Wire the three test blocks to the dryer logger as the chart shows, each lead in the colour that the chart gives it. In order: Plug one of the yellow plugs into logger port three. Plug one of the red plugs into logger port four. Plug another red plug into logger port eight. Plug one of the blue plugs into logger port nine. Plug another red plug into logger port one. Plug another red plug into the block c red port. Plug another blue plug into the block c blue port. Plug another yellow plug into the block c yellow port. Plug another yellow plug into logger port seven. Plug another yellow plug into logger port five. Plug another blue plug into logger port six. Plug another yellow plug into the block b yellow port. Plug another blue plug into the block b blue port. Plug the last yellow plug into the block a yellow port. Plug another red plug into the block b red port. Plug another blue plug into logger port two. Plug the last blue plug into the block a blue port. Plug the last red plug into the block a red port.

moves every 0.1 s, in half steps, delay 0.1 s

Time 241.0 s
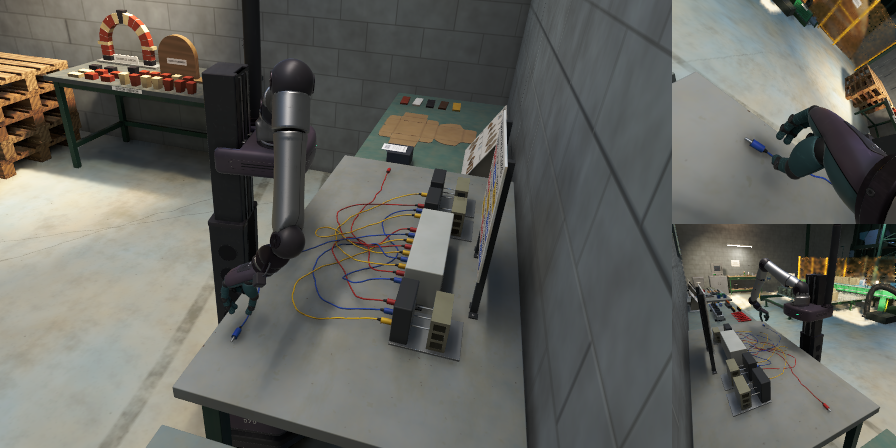C530 R453697478500600501403500524025t515527624i524566625m506566625r490540566l478539560e481570523

R497528497
hold
R499504502
hold
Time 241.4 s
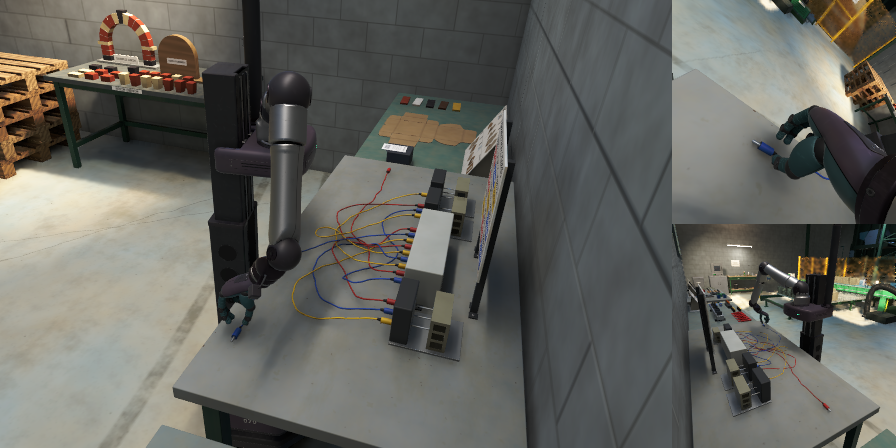C530 R453702477499600500403499525025t515527624i524566625m506566625r490540566l478539560e480576520

hold
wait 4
R501498504
hold
R501498504
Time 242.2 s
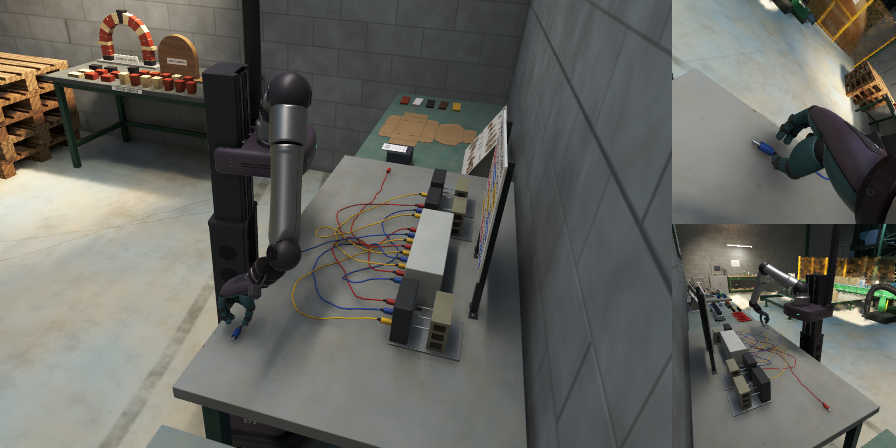C530 R453703477499600500403499525025t515527624i524566625m506566625r490540566l478539560e480576520

hold
hold
R499514502501500498500
R500528500
R500536500
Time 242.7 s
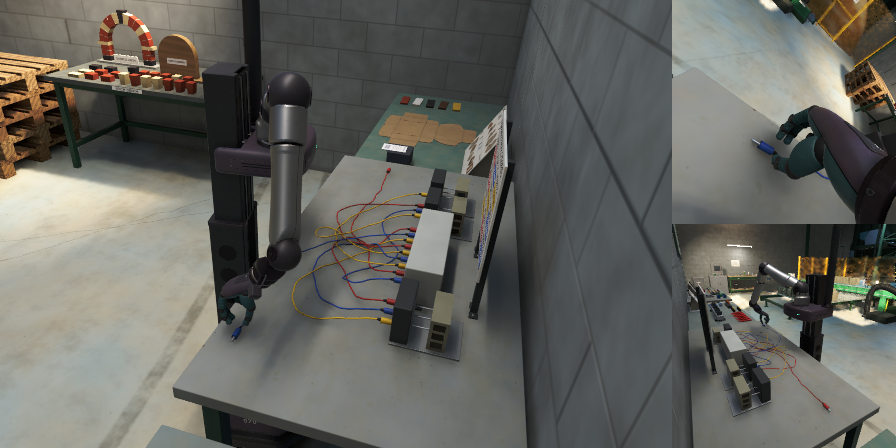C530 R453705477500600500403500525025t515527624i524566625m506566625r490540566l478539560e480578519

R499534502
R499526502
R499518502
hold
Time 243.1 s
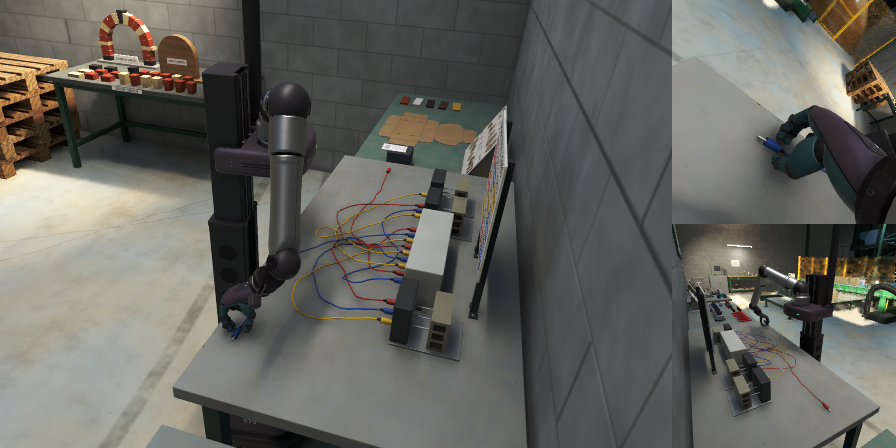C530 R453710477500600500403500525025t515527624i524566625m506566625r490540566l478539560e480582518

hold
hold
R498502499
R499502497
R499502497
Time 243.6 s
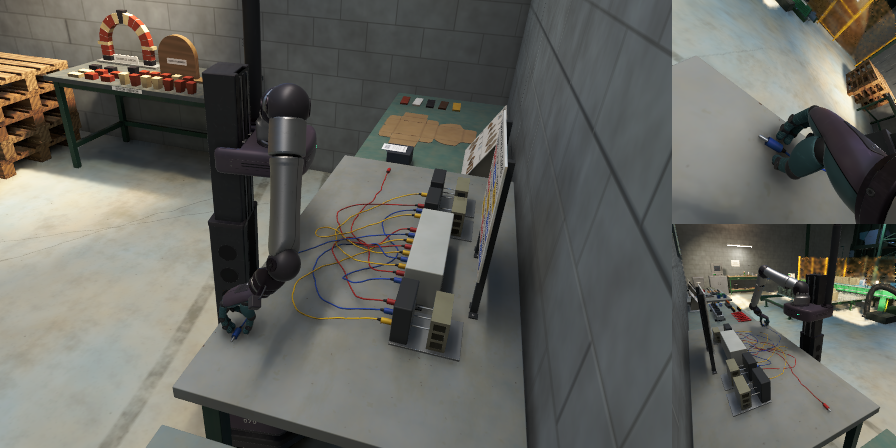C530 R453710477500600500403500525024t514527624i524566625m506566625r490540566l478539560e480582518

hold
R500502500
Rt502499500
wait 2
Rt501504500i500495500m500495500
Rt500504500
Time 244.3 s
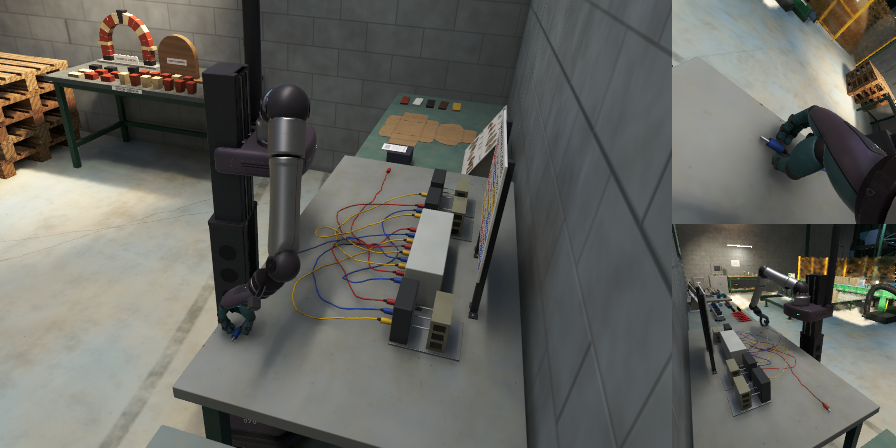C530 R453710476500600500403500525024t515527624i524566625m506566625r490540566l478539560e479583518

Ri500495500m500495500
Rt500504500i500495500m500495500
Ri500495500m500495500
Rt500504500i500495500m500495500
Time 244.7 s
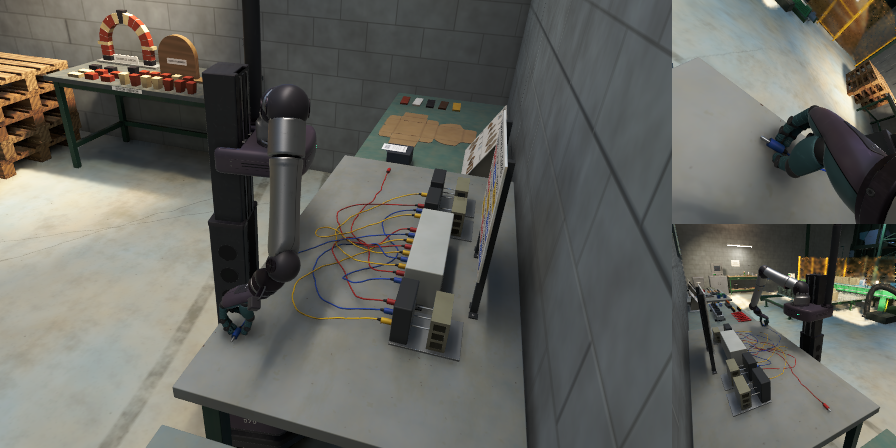C530 R452710476500600500403500525014t515531624i524561626m506560625r490540566l478539560e479583518

Rt500499500i500494500m500494500
Rt500503499i500497499m500498499
Rt501510497i499495498m500497498r500501498l501500498
Rt502518494i498494497m499495496r500500497
